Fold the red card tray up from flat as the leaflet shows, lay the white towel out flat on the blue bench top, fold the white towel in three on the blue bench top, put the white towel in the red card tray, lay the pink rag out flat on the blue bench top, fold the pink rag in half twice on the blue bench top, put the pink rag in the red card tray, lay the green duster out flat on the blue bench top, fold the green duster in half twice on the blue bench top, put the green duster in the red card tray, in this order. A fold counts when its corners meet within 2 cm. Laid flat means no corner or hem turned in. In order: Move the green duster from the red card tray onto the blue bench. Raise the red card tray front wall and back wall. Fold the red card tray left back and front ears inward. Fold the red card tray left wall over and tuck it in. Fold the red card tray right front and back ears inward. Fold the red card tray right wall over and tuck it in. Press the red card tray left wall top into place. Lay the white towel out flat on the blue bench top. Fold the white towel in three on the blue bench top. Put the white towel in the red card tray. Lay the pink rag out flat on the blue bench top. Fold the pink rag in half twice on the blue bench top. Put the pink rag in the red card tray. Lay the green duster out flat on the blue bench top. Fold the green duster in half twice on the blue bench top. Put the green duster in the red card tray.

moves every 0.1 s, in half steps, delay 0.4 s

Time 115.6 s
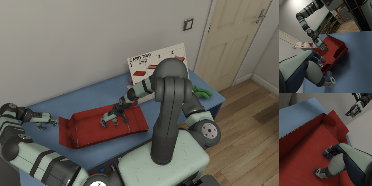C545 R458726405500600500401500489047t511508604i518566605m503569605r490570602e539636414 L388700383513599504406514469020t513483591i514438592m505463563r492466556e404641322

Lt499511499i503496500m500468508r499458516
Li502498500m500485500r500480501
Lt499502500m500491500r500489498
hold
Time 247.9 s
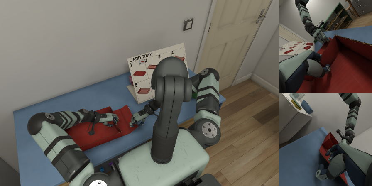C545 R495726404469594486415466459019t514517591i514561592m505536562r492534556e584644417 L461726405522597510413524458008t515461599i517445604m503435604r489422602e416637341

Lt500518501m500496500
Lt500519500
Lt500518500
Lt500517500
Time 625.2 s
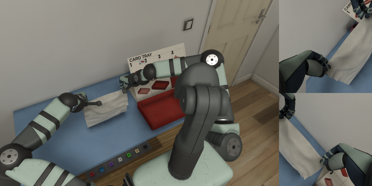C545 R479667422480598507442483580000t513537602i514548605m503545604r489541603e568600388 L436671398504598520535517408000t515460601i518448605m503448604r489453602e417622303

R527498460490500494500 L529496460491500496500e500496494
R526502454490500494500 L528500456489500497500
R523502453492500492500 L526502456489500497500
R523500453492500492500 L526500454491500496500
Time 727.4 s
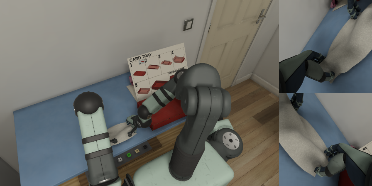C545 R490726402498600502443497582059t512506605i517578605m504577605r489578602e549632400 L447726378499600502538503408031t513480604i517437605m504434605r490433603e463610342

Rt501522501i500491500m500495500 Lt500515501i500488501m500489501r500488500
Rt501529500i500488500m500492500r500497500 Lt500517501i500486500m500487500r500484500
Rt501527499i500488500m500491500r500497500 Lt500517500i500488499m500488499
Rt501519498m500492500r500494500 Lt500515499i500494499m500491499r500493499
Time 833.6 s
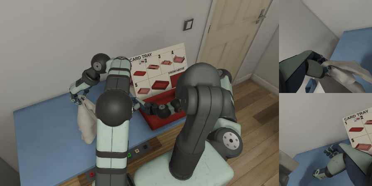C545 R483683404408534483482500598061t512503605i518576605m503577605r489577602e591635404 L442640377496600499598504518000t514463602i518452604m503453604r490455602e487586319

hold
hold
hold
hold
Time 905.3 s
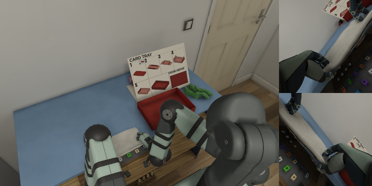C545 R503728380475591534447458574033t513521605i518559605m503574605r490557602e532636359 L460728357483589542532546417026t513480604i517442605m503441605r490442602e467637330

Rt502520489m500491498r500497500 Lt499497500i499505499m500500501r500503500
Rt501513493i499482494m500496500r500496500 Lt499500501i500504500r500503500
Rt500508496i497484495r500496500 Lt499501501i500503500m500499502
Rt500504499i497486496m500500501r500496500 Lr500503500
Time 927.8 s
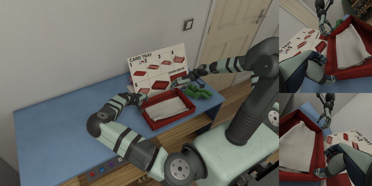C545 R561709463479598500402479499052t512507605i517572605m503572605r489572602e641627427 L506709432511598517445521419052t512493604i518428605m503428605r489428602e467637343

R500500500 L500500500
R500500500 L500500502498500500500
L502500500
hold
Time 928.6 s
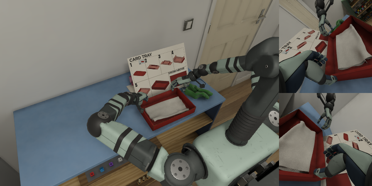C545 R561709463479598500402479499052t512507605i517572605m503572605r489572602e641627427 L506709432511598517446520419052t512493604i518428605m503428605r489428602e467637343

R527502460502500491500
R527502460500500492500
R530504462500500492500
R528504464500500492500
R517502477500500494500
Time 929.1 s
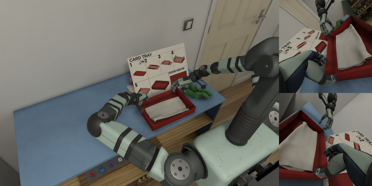C545 R564709459483599500401483500052t512507605i517572605m503572605r489572602e644624426 L506709433511598517445520419052t512493604i518428605m503428605r489428602e467637343

R506500490
hold
hold
hold
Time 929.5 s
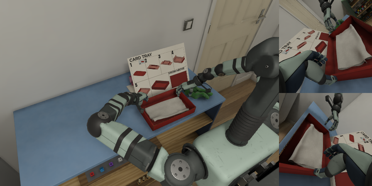C545 R570710451489599500401489500052t512507605i517572605m503572605r489572602e648621423 L506709432511598517446520419052t512493604i518428605m503428605r489428602e467637343

hold
hold
R501496496
hold
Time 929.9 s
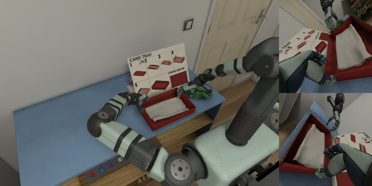C545 R571710451489599500401489500052t512507605i517572605m503572605r489572602e648621423 L506709432511598517445520419052t512493604i518428605m503428605r489428602e467637343

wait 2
L510498491502486500500t500499500i500501500m500501500r500501500
L521496486502474500500t500498500i500502500m500502500r500502500
L524496482502470500500t500496500m500501500
L526498479502468500500t501489500i500506500m500503500r500502500
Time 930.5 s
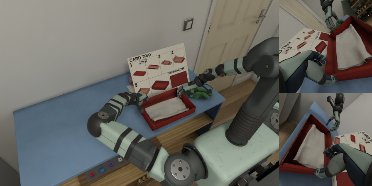C545 R571710450489599500401489500052t512507605i517572605m503572605r489572602e648621423 L506709432511598517445520419052t512493604i518428605m503428605r489428602e467637343

L526498481504468499500t500498500i500501500m500501500
L527498483504470499500t500492499i500505499m500504499r500502500
L527498483502470500500t500503500i499500500m500502500
L527498483502470500500
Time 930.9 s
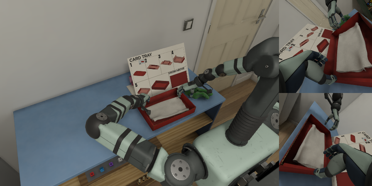C545 R571710450489599500401489500052t512507605i517572605m503572605r489572602e648621423 L511709429508598520465522409046t513489605i518431605m503430605r489430602e466636341

L524504482502474500500i500498500
L524510482502476500500t500502500e516506529
L522514480502476500500
L522516480500478500500
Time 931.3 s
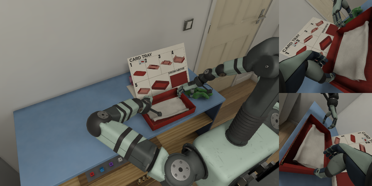C545 R571710451489599500401489500052t512507605i517572605m503572605r489572602e648621423 L516708426503597524487524404041t513487604i517433605m503432605r489431602e468635344

L520516481500478502500
L518516483502478501500
L512514489
L503512495500496500500
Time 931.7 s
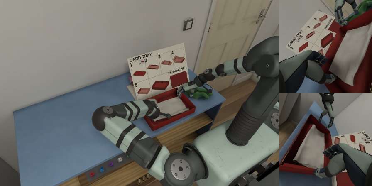C545 R571710450489599500401489500052t512507605i517572605m503572605r489572602e648620423 L521711423499597525504525403044t513489604i518432605m503432605r489431602e472636351

L498514499
L498514499
L500514498
L498514500
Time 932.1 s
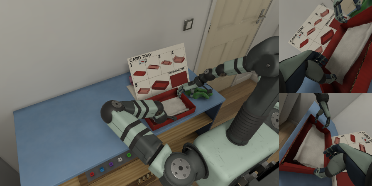C545 R571710451489599500401489500052t512507605i517572605m503572605r489572602e648620423 L524715421496597526514526404044t513489604i518432605m503432605r489431602e477637357

L497510503
L493508504
L492506502
L494504501
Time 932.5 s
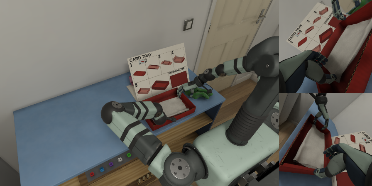C545 R571710451489599500401489500052t512507605i517572605m503572605r489572602e648620423 L523718421496597525514526404044t513489604i518432605m503432605r489431602e477639357

L493502504
L493504504
L491506504
L491506504
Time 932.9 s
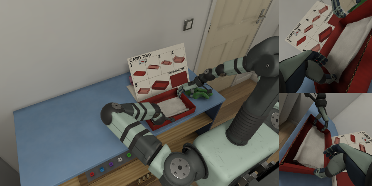C545 R571710451489599500401489500052t512507605i517572605m503572605r489572602e648620423 L522720422496597525514526404044t513489604i518432605m503432605r489431602e476640357

L495506503
L497506503e497512497
L496506501
L496506501
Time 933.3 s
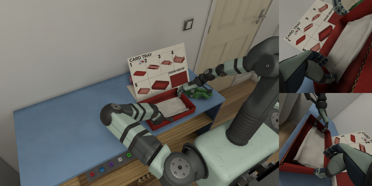C545 R571710451489599500401489500052t512507605i517572605m503572605r489572602e648620423 L520721424496597525514526404044t513489604i518432605m503432605r489431602e476641356

L496506499
L498506499
L498506499
L498506499
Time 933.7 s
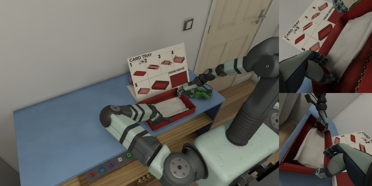C545 R571710451489599500401489500052t512507605i517572605m503572605r489572602e648621423 L519723425496597525514526404044t513489604i518432605m503432605r489431602e475642356

L498506499
hold
Lt499500500
hold
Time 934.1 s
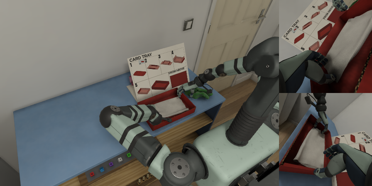C545 R571710450489599500401489500052t512507605i517572605m503572605r489572602e648621423 L519724425496597525514526404044t513489604i518432605m503432605r489431602e475643356

hold
L498494500
L499482502t499501501
L500472502
L500470500500502500500t500501500m500499500
L494472500500514500500
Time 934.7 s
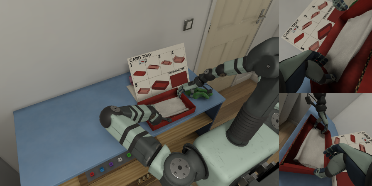C545 R571710450489599500401489500052t512507605i517572605m503572605r489572602e647621423 L519724425496597525514525404044t513489604i518432605m503432605r489431602e475643356

L488478503498528500500i500499501m500498500r500499500
L483480504498534500500t500501500
L481482507498534500500i500498500r500498500
L482482509498534500500t500502500m500499500
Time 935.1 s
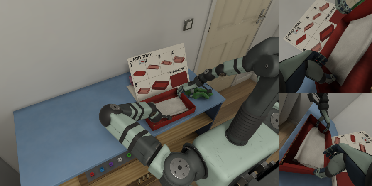C545 R571710451489599500401489500052t512507605i517572605m503572605r489572602e648621423 L518719426497597525512525404045t512490605i518432605m503432605r489431602e474639354

L482482509498536500500i500498500m500498500r500498500
L484480508498536499500e489500480
L484480508498534499500t500502500
L484480508498534500500i500499500m500499500r500499500
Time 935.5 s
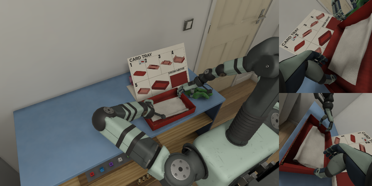C545 R571710450489599500401489500052t512507605i517572605m503572605r489572602e648621423 L515715428502597523488523404047t512491605i518431605m503431605r489430602e469636346

L485480508498532500500t500502500m500499500
L492488502498520500500
L498496499
hold
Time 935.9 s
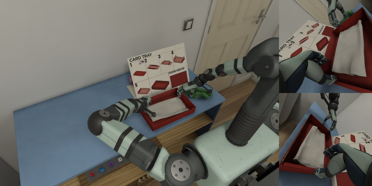C545 R571710450489599500401489500052t512507605i517572605m503572605r489572602e648621423 L511711430508598520462522410051t512492605i518429606m503429605r489429602e468635343

hold
hold
hold
L501498496
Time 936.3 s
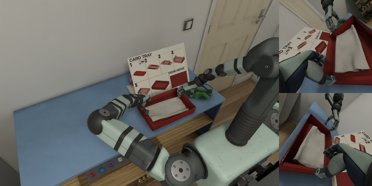C545 R571710450489599500401489500052t512507605i517572605m503572605r489572602e648621423 L510709431510598518451521415052t512493605i518428606m503428605r489428602e468634343

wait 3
R482500494499502504500
R463502491500504506500
R454504491500504508500
R452504491502504508500
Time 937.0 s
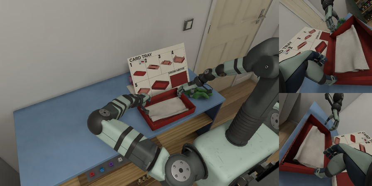C545 R571710450489599500401489500052t512507605i517572605m503572605r489572602e648621423 L510709430510598518452521415052t512493605i518428606m503428605r489428602e468634343

R454504491502506508500
R456504490500506508500
R456504490500504508500
R458508490500504508500
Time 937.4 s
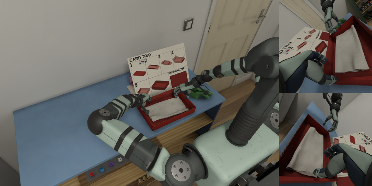C545 R563711449484599500401484502052t512507605i517572605m503572605r489572602e643623425 L510709431510598518452521415052t512493605i518428606m503428605r489428602e468634343

R475518492
R493530496
R501538498e493532512
R504538499
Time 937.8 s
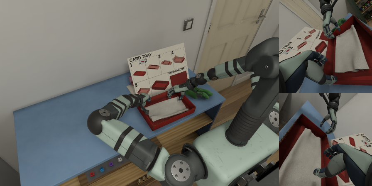C545 R553712448479598501402479506052t512507605i517572605m503572605r489572602e637626428 L510709430510598518452521415052t512493605i518428606m503428605r489428602e468634343

R504526499
R502514500
R500510498
R499510496
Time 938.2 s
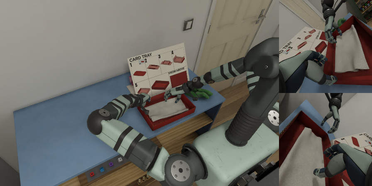C545 R550719447478597501403478507052t512507605i517572605m503572605r489572602e635632430 L510709430510598518452521415052t512493605i518428606m503428605r489428602e468633343

R501506498
R504502501
R507502502
R507502504
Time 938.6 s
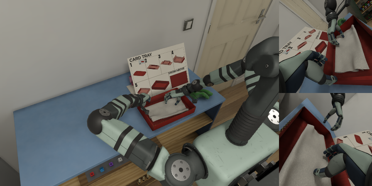C545 R551723447478597501403478507052t512507605i517572605m503572605r489572602e634634431 L510709430510598518452521415052t512493605i518428606m503428605r489428602e468633343

R507502504
R507500504t499498500
R509500504t499497499
R509502502
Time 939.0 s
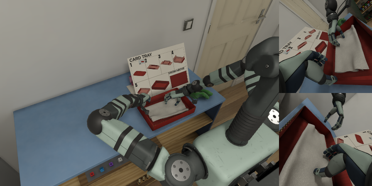C545 R551724448478597501403478507051t513508605i517572605m503572605r489572602e635634431 L510709430510598518452521415052t512493605i518428606m503428605r489428602e468633343

Rt498496499
R501498498t498496500
R501488498
R501478498
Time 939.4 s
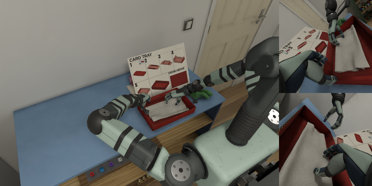C545 R552724449478597501403478507051t514508604i517572605m503572605r489572602e636634431 L510709430510598518452521415052t512493605i518428606m503428605r489428602e468633343

R501472498t500500501
R500470498500502500500t501501500
R503468505500510498500t501502500
R510466516499520496500
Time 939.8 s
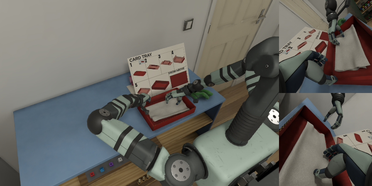C545 R553722449478597501403478507054t512505604i517572605m503572605r489572602e636632430 L510709431510598518452521415052t512493605i518428606m503428605r489428602e468633343

R513466519499526496500
R511468520499526494500
R512470522499526494500
R512470522500526494500
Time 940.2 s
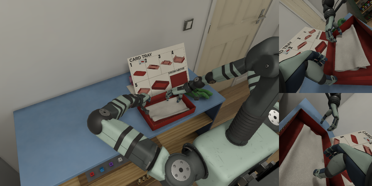C545 R553716450479598502403479512053t512506604i517572605m503572605r489572602e639628428 L510709430510598518452521415052t512493605i518428606m503428605r489428602e468633343

R512470522500526494500
R509470520499524494500
R507480513499516496500
hold
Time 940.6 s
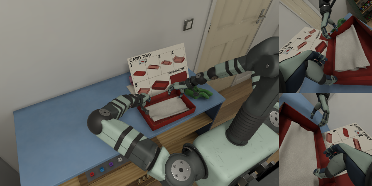C545 R556710456483598505407483532052t513507604i517572605m503572605r489572602e640622426 L510709430510598518452521415052t512493605i518428606m503428605r489428602e468633343

R501500498500500500500
hold
R501496498 L498496499t500501500i500499500m500499500r500499500
R509478487500508500500 L484478496504500499500
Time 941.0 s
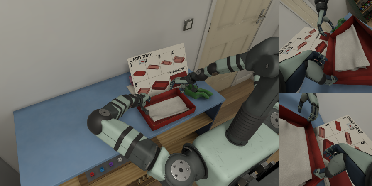C545 R558705460487599506412486545052t513507604i517572605m503572605r489572602e640618424 L510709430510598518452521415052t512493605i518428606m503428605r489428602e468633343

R517458477500516502500e525478483 L469460491508500498500m500498500r500498500
R522448472502520501500 L462454487510500498500t500501500i500499500m500499500
R524450473502520500500 L460456487510500498500t500502500i500498500m500498500r500498500
R525452475500520500500 L458456490510498498500m500499500
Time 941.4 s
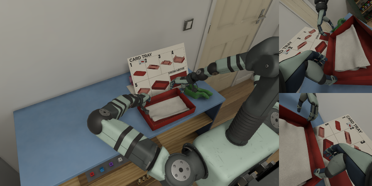C545 R559704459487599506412486545052t513507604i517572605m503572605r489572602e641617423 L509708431510598518452521415053t512494605i518428606m503428605r489428602e467633342

R525450477500520502500 L457458492510498498500m500498500e487502464
R530448472500520502500 L455460495510500500500m500499500r500499500
R534446465500518500500 L455460495508498500500t500502500i500499500m500498500r500498500
R539446459502518500500 L455460495508498500500m500499500
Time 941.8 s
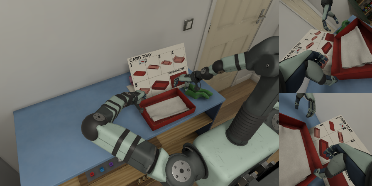C545 R563694454488599509420485558052t513507604i517572605m503572605r489572602e647610418 L501698429512596525452528417056t512495605i518426606m503426605r489426602e464630333

R541448457502518500500e533476459 L454462497508498500500i500498500m500498500
R541450457500518500500e536490464 L452462500510498500500m500499500
R536454462500516500500e534498473 L453462502510498500500t500502500i500498500m500499500r500499500
R523470478500510500500 L452464500508498500500m500499500
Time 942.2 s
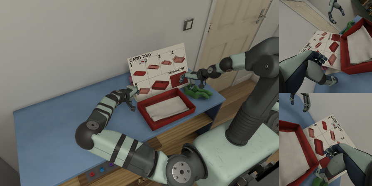C545 R570682448488599511429484569052t513507604i517572605m503572605r489572602e655603408 L491690428512594532453534418059t512496605i518425606m503425605r489424602e462630326

R508490492500504500500 L454466499508498500500
L473480499
hold
L502498500
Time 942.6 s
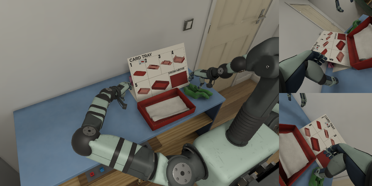C545 R578672440489598514439482577052t513507604i517572605m503572605r489572602e662602402 L480681429512591539455540420062t512498605i518423606m503423605r489423602e461629322

hold
hold
R501498498
hold
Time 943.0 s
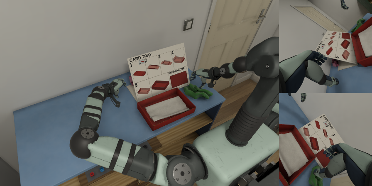C545 R578672440489598513439483578052t513507604i517572605m503572605r489572602e662602402 L475678429512590541455542421063t512499605i518423606m503423605r489423602e461629321

hold
hold
B503501500
L503498497 B513505499
B526509498
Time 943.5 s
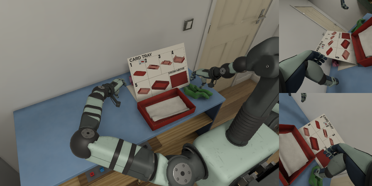C545 R579672439489598513439483577052t513507604i517572605m503572605r489572602e662602401 L475678429512590541455542421063t512499605i518423606m503423605r489423602e461629321

L493506506500500500500 B535512497
B540514497
B539514497
B532511497
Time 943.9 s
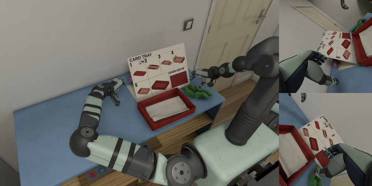C545 R576671442489598514440482578052t513507604i517572605m503572605r489572602e657602405 L473677432511590542455542421063t512499605i518423606m503423605r489423602e457629326

B520507498
hold
hold
hold
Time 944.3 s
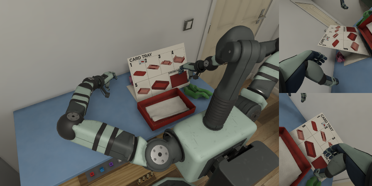C545 R561673456490599513440483578052t513507604i517572605m503572605r489572602e646602416 L458679447512590541454542421063t512499605i518423606m503423605r489423602e444629338

hold
hold
hold
hold
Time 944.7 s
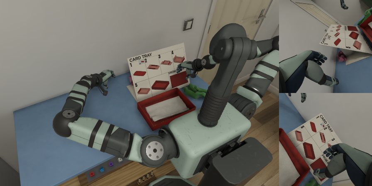C545 R562671455489598514440482578052t513507604i517572605m503572605r489572602e645602417 L459677446512590542454542422063t512499605i518423606m503423605r489423602e442629339

hold
hold
hold
R500502500 L500502500
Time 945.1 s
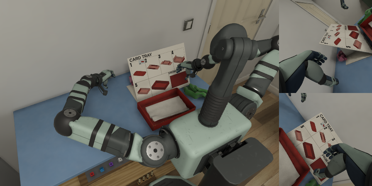C545 R561672457489599513440483578052t513507604i517572605m503572605r489572602e644602417 L458678448512590541454542422063t512499605i518423606m503423605r489423602e442629340

R500512500e497512503 L500512500e501512504
R502526500e498528500 L502526500e501528504
R501540498e499540502 L501540498e501542504
R501550498e496546507 L503550497e499548504
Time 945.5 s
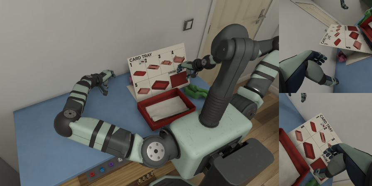C545 R562672456489598514440483578052t513507604i517572605m503572605r489572602e644602417 L459678447512590541454542422063t512499605i518423606m503423605r489423602e442629339

R501548498e496544507 L501548498e499546504
R501542498e497540503 L501540498e501540504
R501538498e498540500 L501536498e501540504
R501538498e498540500 L501536498e501542504
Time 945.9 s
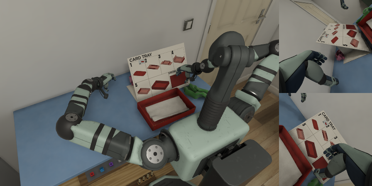C545 R562681456489598514440483578052t513507604i517572605m503572605r489572602e644610418 L459687447512590541454542422063t512499605i518423606m503423605r489423602e442637340

R501536498e498540500 L501534498e501540504
R501526498e499538496 L502526500e502536501
L502512500
R501500498
